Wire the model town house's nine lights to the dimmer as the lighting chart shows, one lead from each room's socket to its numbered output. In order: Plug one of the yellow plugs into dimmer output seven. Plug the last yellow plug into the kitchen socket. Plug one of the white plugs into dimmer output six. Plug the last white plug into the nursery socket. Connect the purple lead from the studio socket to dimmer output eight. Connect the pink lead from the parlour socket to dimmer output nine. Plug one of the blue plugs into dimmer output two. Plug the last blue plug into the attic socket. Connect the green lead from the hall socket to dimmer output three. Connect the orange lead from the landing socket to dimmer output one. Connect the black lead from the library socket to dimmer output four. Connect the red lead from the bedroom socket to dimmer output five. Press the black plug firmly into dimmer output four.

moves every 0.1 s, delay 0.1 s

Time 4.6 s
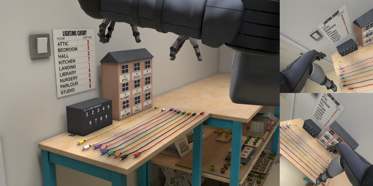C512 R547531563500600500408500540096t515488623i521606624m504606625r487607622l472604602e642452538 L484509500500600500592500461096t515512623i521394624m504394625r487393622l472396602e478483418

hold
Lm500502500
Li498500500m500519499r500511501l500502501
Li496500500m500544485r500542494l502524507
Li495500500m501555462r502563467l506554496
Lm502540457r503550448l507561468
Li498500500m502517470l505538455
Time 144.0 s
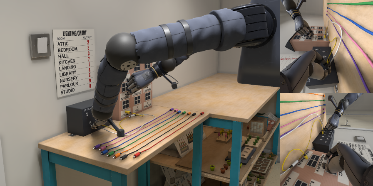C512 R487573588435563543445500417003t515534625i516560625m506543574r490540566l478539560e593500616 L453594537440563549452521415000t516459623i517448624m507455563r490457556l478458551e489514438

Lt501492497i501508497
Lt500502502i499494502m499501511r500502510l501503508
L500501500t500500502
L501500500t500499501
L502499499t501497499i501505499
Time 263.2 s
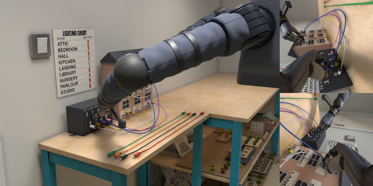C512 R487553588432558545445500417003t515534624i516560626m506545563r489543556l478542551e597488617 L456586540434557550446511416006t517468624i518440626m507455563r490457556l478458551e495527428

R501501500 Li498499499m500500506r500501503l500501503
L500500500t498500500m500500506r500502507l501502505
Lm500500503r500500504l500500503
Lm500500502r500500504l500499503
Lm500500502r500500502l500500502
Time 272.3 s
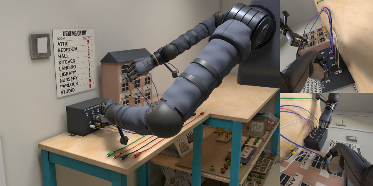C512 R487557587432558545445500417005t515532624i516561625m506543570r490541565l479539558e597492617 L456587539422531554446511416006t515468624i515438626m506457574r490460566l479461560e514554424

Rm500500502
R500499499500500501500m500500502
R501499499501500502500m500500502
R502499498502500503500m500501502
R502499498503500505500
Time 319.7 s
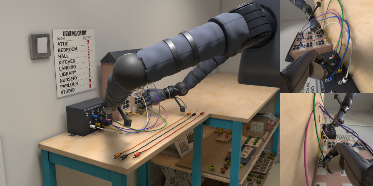C512 R499595610421551534448472419000t516535624i516556626m507545563r490543556l478542551e609524619 L460585547430553548447506416000t515462624i519443626m506455563r490457556l478458551e494527434

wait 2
R497500503t501517494i503483493m500500501l501499501 L497503501500499501500t502491497i500510496
R499500502t500509497i501492497m500501503r500498504 L499503500501499502500t499500500i500500501
R500500501t499500499i499502499m500499506r500496505l501498504 L501503499502500504500t500501500i500499500
Rt499496500i498506500m500498509r500499505l500498505 L502504498503500505500t500502500i500498500
R501500500i499506500r500500503l500499504 L503504498504500506500t501503500i500497499
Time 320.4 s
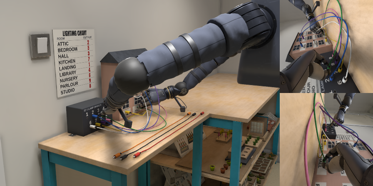C512 R500595610421551534447472419001t515535624i516557626m507545566r490541559l479541552e609524619 L460586547428550548447505415001t514464624i519441627m506455563r490457556l478458551e495530432

Rt500497501m499500505r500500502 L503503498504500506500
Rt500499500i500501500r500500502l500500502 L503501498504499506500
Rm500500501r500500502 L502501499504499506500t500501500i499499500m500501504r500501502l500501501
Rr500500502l500500502 L501502500504500507500t500501500i498500499m500502507r500502506l501503503
Rr500500502 L500502500504500506500i498500500m500502508r500501503l500501503
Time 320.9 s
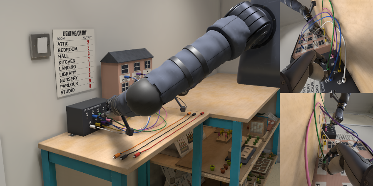C512 R500595610421550534447472420007t515532624i515562625m506544574r490541564l478540557e610524619 L461587546423539551447506415005t515467624i519438626m506455564r490457557l478458551e503543428

Rl501500501 L500502499i498500500m500500506r500503504l501501505
Rl501499501 L500501499t500501500m500500502r500502504
L499500500500500501500t500502501m500500502l501501504
L500500500i499500500m500500502
Lr500500502
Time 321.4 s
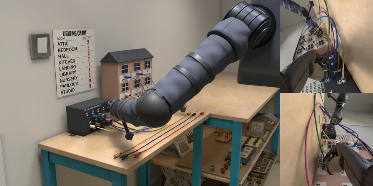C512 R500595610421550534447472420006t515532624i515562625m506543574r490540566l479539559e610524619 L461587546421532552447505416005t515467624i516438626m506457572r490461564l479461558e508549428

Lr500499501l500500501
Lt500501500r500499501
L500499501
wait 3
Lt500495500i500506500
Lt500494500
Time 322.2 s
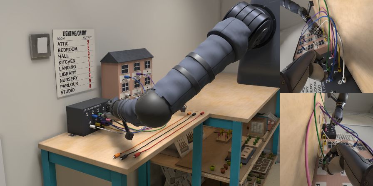C512 R500595610421550534447472420006t515532624i515562625m506543574r490540566l479539559e610524619 L461587546421532552447505416007t515469625i516438626m506457574r490460566l479461560e508549428

Li501507500
Lt500498499i500503499
Lt500495498i501507497
Lt501490497i502511496m500500497r500500497l500500497
Lt501488497i502513496l501500497
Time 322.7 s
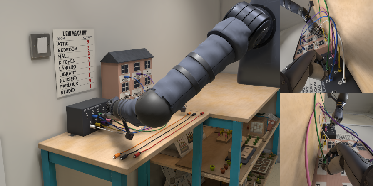C512 R500595610421550534447472420006t515532624i515562625m506543574r490540566l479539559e610524619 L461587546421532552447505416001t515465624i516442626m506457574r490460566l479461560e508549428

Lm500500497r500500497
Lm500500497r500500497l501499498
Lt501489496m500500497l500500498
Lm500500497r500500497l500500498
Lm500500497r500500497l500500498
hold
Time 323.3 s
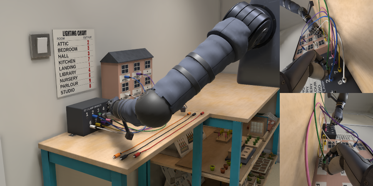C512 R500595610421550534447472420006t515532624i515562625m506543574r490540566l479539559e610524619 L461587546421532552447505416000t515464624i516443626m506456568r490460560l479461555e508549428

Lm500500497r500499497l500499498
hold
Lt502487495i503515494m500500497l500499498
Lt502483494i503519492m500499498r499499499l500499499
L499499500t502482494
L498499500m500499499r500498499
Lt502481493
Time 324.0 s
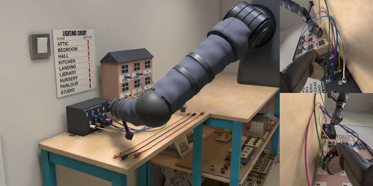C512 R500595610421550534447472420006t515532624i515562625m506543574r490540566l479539559e610524619 L461587547421532552446505416000t515464624i516443626m507455563r490458556l478459551e508549428

L497500500
L496500501
L495499501500499500500
L494500502
hold
hold
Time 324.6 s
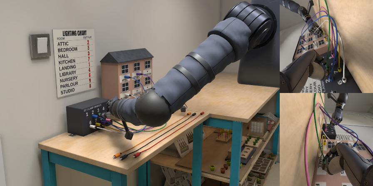C512 R500595610421550534447472420006t515532624i515562625m506543574r490540566l479539559e610524619 L460587547421533552447506416000t515464624i516443626m507455563r490457556l478459551e507549429

hold
L494499502t502481493i504520492
L494498503t502480492i504521491
Li503522490
L494500502t503480492
L493499503
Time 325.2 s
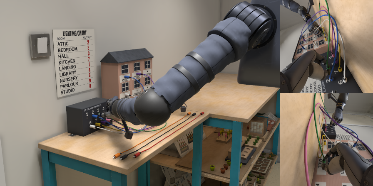C512 R500595610421550534447472420006t515532624i515562625m506543574r490540566l479539559e610524619 L460586547421533552447505416000t514463624i518443626m507455563r490457556l478459551e507548429

L492499503
hold
hold
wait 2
L493498503
L492498503t504480492
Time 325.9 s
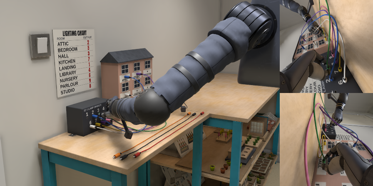C512 R500595610421550534447472420006t515532624i515562625m506543574r490540566l479539559e610524619 L460586547421533552447506416000t515464624i519443626m507455563r490457556l478459551e507548429

hold
L494499502
L494498502
hold
Lt505480492
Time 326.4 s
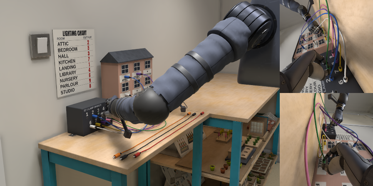C512 R500595610421550534447472420006t515532624i515562625m506543574r490540566l479539559e610524619 L459586548421533552447505416000t515464624i519443626m507455563r490457556l478459551e506548430

hold
hold
R500501500 L495500501t502489497i500511496
R501500499 L496500500t499500500i500501500
R502499499 L498500499t500502500i500499500
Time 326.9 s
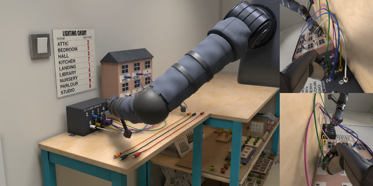C512 R500595610421550534447472420006t515532624i515562625m506543574r490540566l479539559e610524619 L459586548421533552447505416000t516464624i519443626m507455563r490457556l478459551e506548430

R502499499 L501499498t500503500i500498500
R503498499 L504497497t500503500i500499499
R504496499 L505495497t500501500
R506495500500501499500 L506493496500499500500
R507495501500502499500 L508491496500498500500
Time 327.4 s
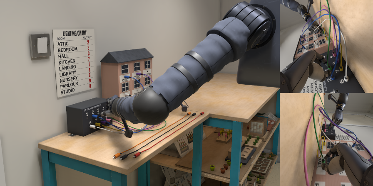C512 R502594609421550535447472420006t515532624i515562625m506543574r490540566l479539559e612524620 L460585547421533552447505415005t515467624i518439626m507455563r490457556l478459551e506547428

R508494502500503500500 L509491496500497499500i499499500m500501503r500502502l500501502
R509494503500503500500 L509492495500497499500t500501500i498498500m500501506r500501504l501503503
R510495502500503499500 L510492495500497500500r500503505l500502505
R510496502500504499500 L511494494500496500500i498499500m500500506r500501506
R511496502500506499500 L510496491500494499500m500500505l500500502e501498493
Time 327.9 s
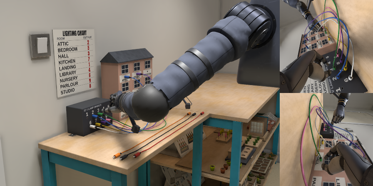C512 R506591611424552539443473423006t515532624i516562625m507543574r490540566l479539559e619524622 L465580544418533547452506413005t515467624i517438625m507456568r490459560l479461555e506544424

R513497502500508499500 L508498488500492499500m500501504r500499503l501500502
R515497502501510499500 L508499485500490499500m500500502r500500502
R515496501501511498500 L508499481500488498500m500500502r500500502l500500502
R516497501501513497500 L507500478500486498500l500500502
R517498502501516496500 L506501477500485498500
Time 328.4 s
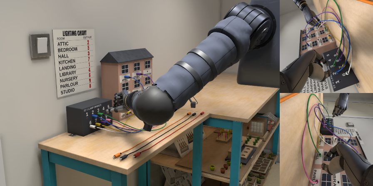C512 R514589612432553550430475433006t515532624i516562625m507543574r490540566l479539559e628525623 L470579536413535533467507406006t515467624i516438626m507456573r490460565l479461558e509545419

R518498502501517496500 L506503476500484498500
R518497502501517496500 L504503476500483498500
R516498502501518496500e493495500 L504503477500482497500
R515499501501518496500 L504503477500482497500
R515499501502517496500 L504505477500482498500
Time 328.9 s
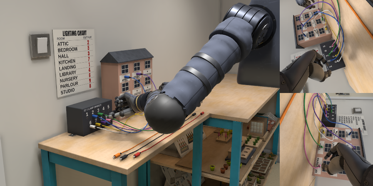C512 R525588614455556569411481458006t515532624i516562625m507543574r490540566l479539559e627520624 L472580521408540505498508400006t515467624i516438626m507456574r490459566l479461560e514549416

R515499500501517497500 L505506478500483498500
R514498499501516497500e488505498 L505506480500484498500e506511503
R513499499501515497500 L504506481500485498500
R512499498501514497500 L502505483499486498500
R512500497501514497500 L503505484499486498500
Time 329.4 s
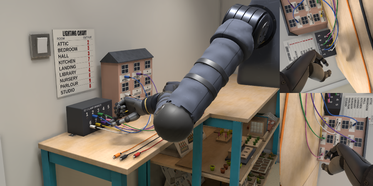C512 R534587614482557580402488487006t515532624i516562625m507543574r490540566l479539559e622522623 L475584508413544477529508405006t515467624i516438626m507456574r490459566l479461560e519555416

R512502495501514497500 L504507484500486498500
R513504492501514497500 L504508483500486498500
R515506491501515497500e484512492 L504509482499485498500
R516506491501515497500 L503509483500485498500
R516507490501514497500 L502509484500485498500
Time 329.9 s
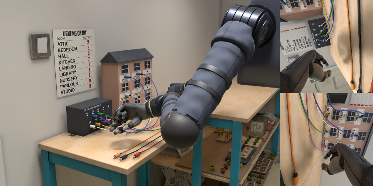C512 R542589611508556582401493514006t515532624i516562625m507543574r490540566l479539559e615528620 L477588498425547454554505416006t515467624i516438626m507456574r490459566l479461560e524560419

R515507490501514497500 L503510484500486498500
R514508491501514497500 L503510485500487498500
R513508491501513497500 L502510486500487498500
R513508492501512498500 L502509488499488498500
R512509491500510498500e488506492 L503508490499490498500
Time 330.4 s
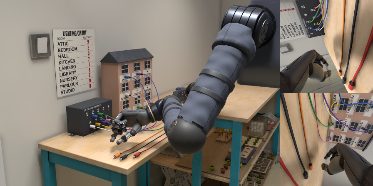C512 R552593606532554578408498539006t515532624i516562625m507543574r490540566l479539559e609537614 L479593488441550437574503433006t515467624i516438626m507456574r490459566l479461560e528565423

R508511487499507498500e467481495 L503506491500491499500
R507507493500507498500e451458495 L502505492500493499500
R506501502502507499500e465467496 L500504494500495499500
R504500503501504499500 L500503497500497500500e498500502
R503501501500502499500 L501500500500499500500
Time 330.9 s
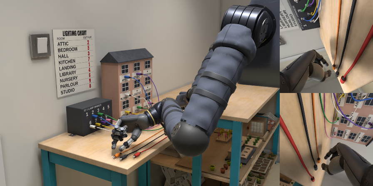C512 R557597602545552573415500552006t515532624i516562625m507543574r490540566l479539559e593527611 L480597483453551428584501445006t515467624i516438626m507456574r490459566l479461560e530567425

hold
hold
hold
hold
R500500500
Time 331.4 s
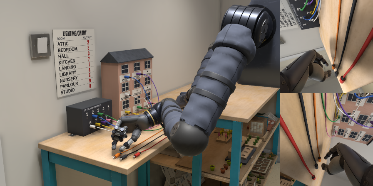C512 R558597602547551572416501554006t515532624i516562625m507543574r490540566l479539559e593527611 L480597483454551428584501446006t515467624i516438626m507456574r490459566l479461560e530567425

R499501500 L500501500500499500500
R497503500500502501500 L499503500
R496506500 L499506500500499500500
R497508500501502500500 L499509501500499499500
R498508501 L500509501
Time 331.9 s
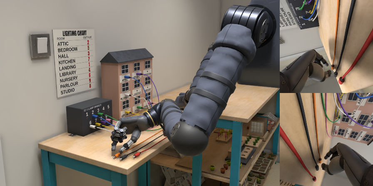C512 R557598602548552571417500556006t515532624i516562625m507543574r490540566l479539559e592528610 L480598483455551427585501447006t515467624i516438626m507456574r490459566l479461560e530567426

R499506501 L499506500
R499504501 L499504500
R499503501 L499503501
R498503501 L498503501
R498503500 L498502501
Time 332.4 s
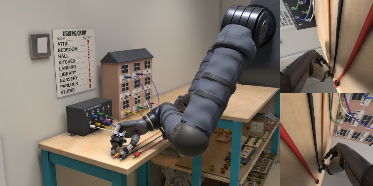C512 R556602603549551571418500557007t514531624i516562625m507543574r490540566l479539559e592530608 L480602483455552427585500448006t515468624i516438626m507456574r490459566l479461560e531568427

R499502500 L499501501
Lt500501501
hold
hold
hold
R501500501t501504500i501495500 Lt500494500i500505500
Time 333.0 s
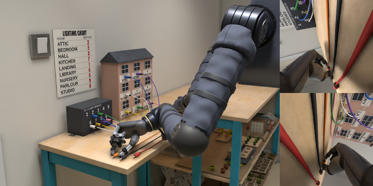C512 R555602603548551571417500556007t514531624i515562625m507543574r490540566l479539559e591531608 L479602484455552427585500448006t515468625i516438625m507456574r490459566l479461560e531568427

R501500502
Rt500504500i500494500 Lt500494500i501506500
Rt500502500i501494500 Lt500498499i500503499
Rt500503499i500496498 Lt501494498i501507498m500500499r500500499l500500499
Rt501507498i501492497m500500497r500500497l500501498 Lt501492497i501509497m500500497r500500497l501500497
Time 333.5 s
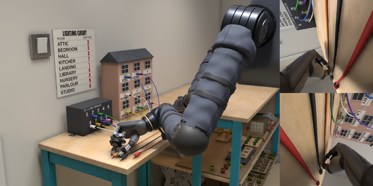C512 R555602603548551571417500556002t515534625i516558627m506543574r490540566l479539559e592531608 L479602484455552427585500448001t515464625i516441626m507456574r490459566l479461560e531568427

Ri501493497l500500497
Rt501506499i501494499m500500497r500500497 Lt501492498m500500497r500500497l501500497
Ri501493498m500500497r500500497l500500498 Lt501495499i501507498m500500497r500500497l500500498
Rt501507498m500500497r500500497l500501498 Lt501496499i501506498m500500497l500499498
Ri501492497m500500497r500500497l501501498 Lt501495498i501507498m500500497r499499498
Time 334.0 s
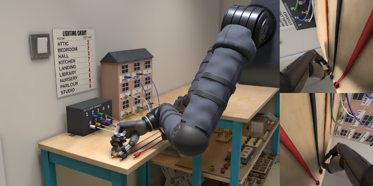C512 R556602603548551571417500556001t515535625i516557626m507544570r490540562l479539556e592531608 L479602484455552427585500448000t515464625i516441626m507456570r491460561l479461555e531568427

Rm500500497l501501498 Lt500494498l500499499
Rt501509497i502490497m500500497r500501498l500501498 Lt501491497i502510497m500500498r500499498l500499499
R500500500t501511496i502488496m500500497r500501498 L500499500t501488497i502513496m500500497r500499498l500499498
R500498500t501512496m500500497l500501498 L500497500t501488496r500499498
R499495500499499500500m500501498r499501498 L500494500t501490497i502511496m500500497r500499498l500499498
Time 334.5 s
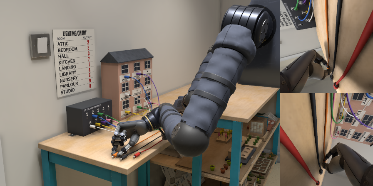C512 R556602603548551571417500556000t515535624i516557626m507544565r490541558l479541553e592531608 L479602484455552427585500448000t515464624i516442626m507456566r490458559l479459553e531568427

R498493500t501508498i501491497m500501498 L500491499500501501500t501493498i501507498m500499498
R498491500500498500500t501505499i501494498m500501500 L500489500t501494498i501506498m499500500l501500500
R499490500m500500502r500500501l500500501 L500489501500502500500m500500502r500500501l500501501
R499491500500498500500i501495498r500500502 L500490502500502500500l500501502
R499491500500498500500m500499502l500499502e498491503 L501491502500502500500m500500502r500501502
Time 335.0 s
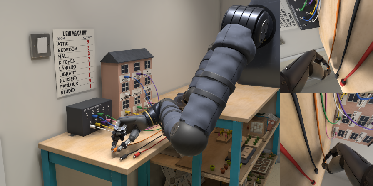C512 R555598603546552572416500554002t515535624i516557626m507545565r490542557l478541552e592528610 L479597484453552428584500445000t515464624i516441626m507456565r490458558l478459552e530567426

R499491499500497500500 L501493503500502500500
R498492499500497501500 L501495504500503500500
R498493500500496502500 L500497505500505500500
R497493501501494503500 L500497506500506501500
R495493501501492504500 L499496507501508501500
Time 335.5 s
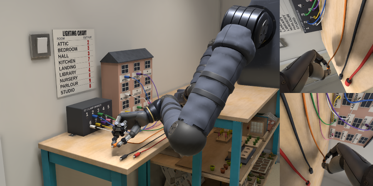C512 R553593603540553575412498548001t515535624i516558625m507544566r490542559l478540554e592524611 L479594486448552432580500440000t515464624i516441626m506456567r490459559l478459554e528567425

R493493502501490505500 L499496508501510501500
R492493503501489506500 L498497508501511501500
R492493504501488507500 L497496508501512501500
R491493506501486508500 L495496509501513500500
R490493505501485508500e519496511 L495496511502515500500e491485487
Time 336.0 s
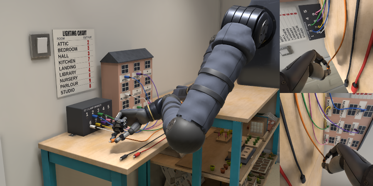C512 R548590605518554582405487529001t515535624i516558625m507544566r490542559l478540554e595519615 L477592491435551444566503425000t515464624i516441626m506456567r490459559l478459554e527563421

R490493505501485508500e528503512 L494496511502515501500
R490493506501484509500t500507498i501493498e532505512 L494497510502515501500i501507498
R489493507501484510500t500508498i501492498l501500499e535505512 L494497510502516501500t501494499
R489494507500484510500t500509497i501491497m500500499r500501499l501501499e536505510 L494497510502517501500t501493498
R488494507500484510500t501510497i502490497m500501498r500501498l500501498e534503508 L493497510502516501500
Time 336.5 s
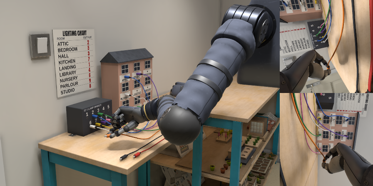C512 R541586608484553583404471500000t515535624i516557626m507544566r490542559l479540553e610519621 L474590498421552468541506409000t515464625i516442626m506456567r490459559l478459554e522555413

R487494507500484510500t501511496i502489496r500501498e530503506 L492497511502515501500
R488496507500485510500t501512496i502488496m500501498e527503505 L491497511502515500500i501508497m500500499r500499499
R488496506500486509500r500500499e523503503 L491497510502515500500i501507498
R489496505499487508500 L492496509502514501500
R489496504499487508500 L493496509502513501500t501492498i501508498
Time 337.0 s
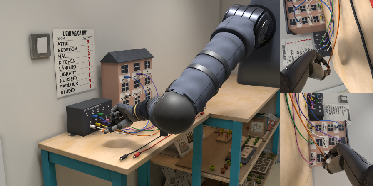C512 R533583611453547574415455474000t515536624i516557626m507545563r490543557l478541552e625521624 L469588505414551493513510401000t515464624i516442626m506456566r490458559l478459554e518546407

R489497504498488508500t501510497i502490497m500500499 L493495510502512500500t500494499i501507498l500500499
R489497504497489508500t500506498i501494498 L493495510502512500500
R488497503496489508500t500505499m500499501r500500501l501500501 L494496511502512500500i501506498m500500501l501500500
R487496502495489508500i500494498m500499503r500499502 L493496511502512500500t501494498r500501501
R487496502494489509500l501499502 L493495512503513499500
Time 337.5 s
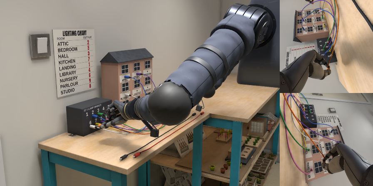C512 R526581613431541559430441460001t515535624i516557626m507545563r490543557l478541552e628520624 L465586512415551515490513401000t515464625i516442626m507456566r490458558l479459553e515540405

R487496502493488509500i501495498m500500502 L493496511503513499500
R488496502493488508500 L493497512502512499500
R488496502493489508500 L493497512502512499500
R488496501493489508500e486501498 L492496512502511499500
R488496500493490507500 L492497511502510499500
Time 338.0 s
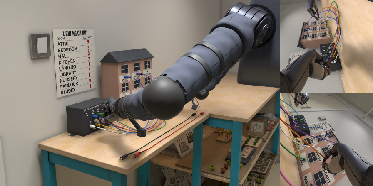C512 R518578613414535537450426455001t515535625i516557625m507545566r490542559l479540553e626522624 L462584520422551537468518407000t515464625i516442626m507456567r490459559l479459553e512537407

R488496500494491506500 L492498510502509499500
R489497500494492505500 L493498508502509500500
R490498500495494504500 L493499507502507500500
R491497499497495504500 L493500506501505499500
R492497497497496503500 L494502506500504499500
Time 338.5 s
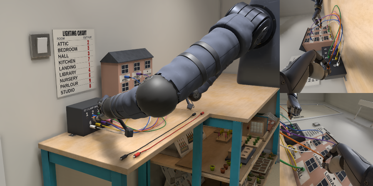C512 R512576612406529520465417457001t515535625i516557625m507545566r490542559l479540553e618523622 L458583525429550550454521414000t515464625i516442626m507456567r490459559l479459553e509537411

R492498496498497502500 L494503506500504500500
R491499495498497502500 L495503506501504500500
R491499495498497501500 L495504505501503500500
R492499495499498501500 L495504504500502500500
R494498495499498501500 L497503505500502500500
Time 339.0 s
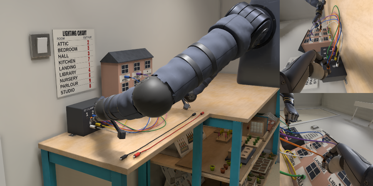C512 R507575609404526512471414458001t515535625i516557625m507545566r490542559l479540553e613525620 L455585528433550555448522417000t515464625i516442626m507456567r490459559l479459553e507538415

R496499497 L498502503
R497500498 L499501501
Rt501506498i500495499m500499501r500500501 L499500501
hold
hold
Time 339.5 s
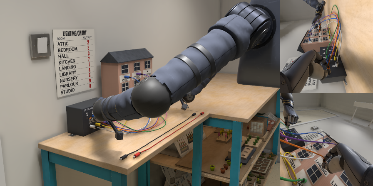C512 R505575608404526511472413458000t515535624i516558626m507544567r490542559l479540553e611526619 L453586530434550556447522418000t515464625i516442626m507456567r490459559l479459553e506539417

hold
R498499501498500499500 L499500502500499499500
R496499501498500497500 L497499504500497498500
R496499501498500497500 L496499504499496499500
R497500502 L498499503499497500500
